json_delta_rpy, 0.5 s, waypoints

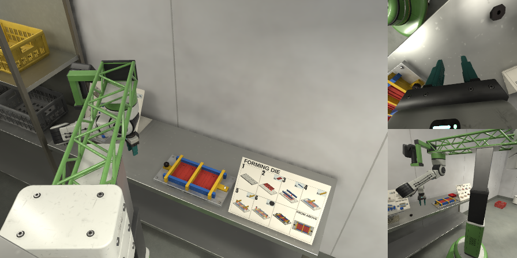R 568 48 100, 0 0 -100, 77 64 0, 42. Base. Camera -844 -316 1475, 76 1 -65, 0 -100 -1

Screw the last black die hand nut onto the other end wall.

{"arm": {"position": {"x": 26.8, "y": 86.4, "z": -1.0}, "rotation": {"roll": -0.3, "pitch": 0.2, "yaw": 35.0}}}
